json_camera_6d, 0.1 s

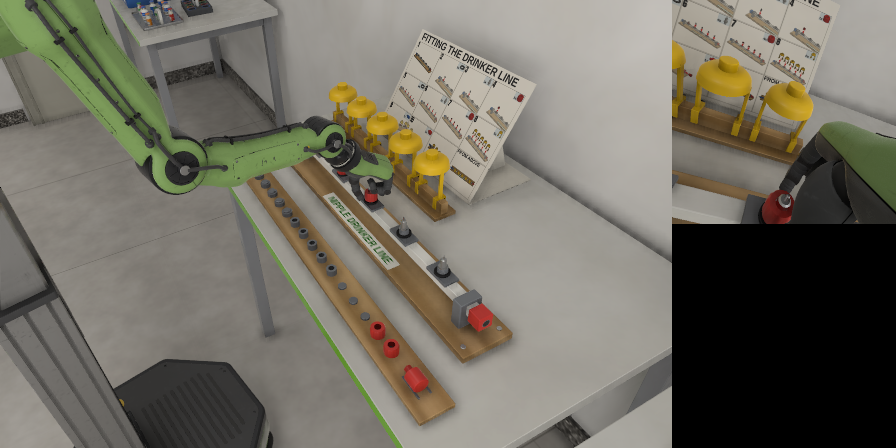R 76 -67 1160, 2 64 76, 97 -21 15, 19, tips 15 23 124, 15 71 126, 6 43 74, -10 40 66. Base. Camera 786, -7 -77 -63
{"arm": {"position": [0.076, -0.067, 1.160], "rotation": [-0.254, -0.737, 0.626, 0.967, -0.206, 0.150], "gripper": 0.019, "thumb": [0.015, 0.023, 0.124], "index": [0.015, 0.071, 0.126], "middle": [0.006, 0.043, 0.074], "ring": [-0.010, 0.040, 0.066]}, "base": [0.000, 0.000, 0.000]}

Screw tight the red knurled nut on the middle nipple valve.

{"arm": {"position": [0.076, -0.068, 1.161], "rotation": [-0.367, -0.644, 0.672, 0.930, -0.275, 0.244], "gripper": 0.019, "thumb": [0.016, 0.023, 0.125], "index": [0.015, 0.070, 0.126], "middle": [0.006, 0.043, 0.074], "ring": [-0.010, 0.040, 0.065]}, "base": [0.000, 0.000, 0.000]}
